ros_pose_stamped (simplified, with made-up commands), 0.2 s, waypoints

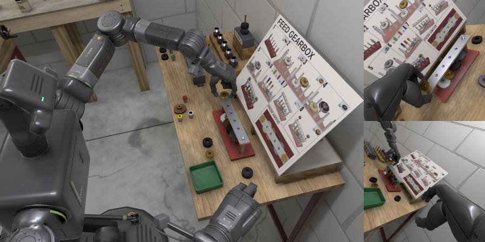R 518 -189 166, 37 34 -86, 64 59 50, 51, tips 15 14 124, 23 79 126, 6 79 125, -10 40 66, -21 39 59. L 588 251 107, -1 0 -100, -95 32 1, 22, tips 15 -21 124, 15 -73 126, 6 -43 73, -10 -41 63, -21 -39 57. Base. Camera 404 -448 782, 2 67 -74, 98 -14 -10
right_pose: {position: {x: 0.5176, y: -0.1887, z: 0.1660}, orientation: {x: 0.387, y: 0.884, z: 0.239, w: 0.104}}
right_gripper: {position: 0.0506}
right_thumb: {thumb_x: 0.0151, thumb_y: 0.0138, thumb_z: 0.1243}
right_index: {index_x: 0.0234, index_y: 0.0794, index_z: 0.1258}
right_middle: {middle_x: 0.0064, middle_y: 0.0792, middle_z: 0.1254}
right_ring: {ring_x: -0.0097, ring_y: 0.0400, ring_z: 0.0659}
right_little: {little_x: -0.0212, little_y: 0.0393, little_z: 0.0594}
left_pose: {position: {x: 0.5882, y: 0.2509, z: 0.1075}, orientation: {x: 0.582, y: -0.813, z: -0.003, w: 0.001}}
left_gripper: {position: 0.0220}
left_thumb: {thumb_x: 0.0152, thumb_y: -0.0212, thumb_z: 0.1241}
left_index: {index_x: 0.0151, index_y: -0.0729, index_z: 0.1256}
left_middle: {middle_x: 0.0063, middle_y: -0.0434, middle_z: 0.0734}
left_ring: {ring_x: -0.0098, ring_y: -0.0410, ring_z: 0.0635}
left_little: {little_x: -0.0215, little_y: -0.0395, little_z: 0.0574}
base: {forward: 0.0000, left: 0.0000, turn_left: 0.000}

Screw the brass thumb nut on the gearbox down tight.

right_pose: {position: {x: 0.5170, y: -0.1889, z: 0.1660}, orientation: {x: 0.387, y: 0.884, z: 0.239, w: 0.104}}
right_thumb: {thumb_x: 0.0152, thumb_y: 0.0145, thumb_z: 0.1243}
right_index: {index_x: 0.0234, index_y: 0.0800, index_z: 0.1250}
right_middle: {middle_x: 0.0064, middle_y: 0.0784, middle_z: 0.1253}
right_ring: {ring_x: -0.0098, ring_y: 0.0399, ring_z: 0.0658}
right_little: {little_x: -0.0209, little_y: 0.0391, little_z: 0.0589}
left_pose: {position: {x: 0.5879, y: 0.2502, z: 0.1081}, orientation: {x: 0.729, y: -0.684, z: -0.003, w: 0.002}}
left_thumb: {thumb_x: 0.0155, thumb_y: -0.0214, thumb_z: 0.1241}
left_index: {index_x: 0.0150, index_y: -0.0726, index_z: 0.1256}
left_middle: {middle_x: 0.0063, middle_y: -0.0436, middle_z: 0.0737}
left_ring: {ring_x: -0.0099, ring_y: -0.0410, ring_z: 0.0652}
left_little: {little_x: -0.0215, little_y: -0.0395, little_z: 0.0593}
base: {forward: -0.0001, left: 0.0000, turn_left: 0.000}
